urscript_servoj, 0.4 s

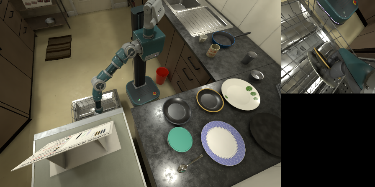R joints 28 65 -98 49 139 -34 -144, 238 -582 388, 6 -48 -88, -10 87 -48, 0, tips 15 34 125, 21 49 123, 5 45 123, -12 46 121, -28 49 109. Torso joints 530. Base. Camera 769 -432 1729, -43 22 -88, 45 89 1
servoj([0.4973, 1.1401, -1.7036, 0.8536, 2.4252, -0.5855, -2.5151])
rq_move(255)
set_thumb([0.015, 0.034, 0.125])
set_index([0.021, 0.049, 0.123])
set_middle([0.005, 0.045, 0.123])
set_ring([-0.012, 0.046, 0.121])
set_little([-0.028, 0.049, 0.109])
set_torso([0.530])
set_base([0.000, 0.000, 0.0000])

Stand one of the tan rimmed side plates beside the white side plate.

servoj([0.5020, 1.1477, -1.7100, 0.8945, 2.3910, -0.5696, -2.4778])
rq_move(241)
set_thumb([0.015, 0.031, 0.124])
set_index([0.021, 0.056, 0.124])
set_middle([0.005, 0.054, 0.125])
set_ring([-0.012, 0.053, 0.121])
set_little([-0.028, 0.055, 0.109])
set_base([0.000, 0.000, -0.0008])
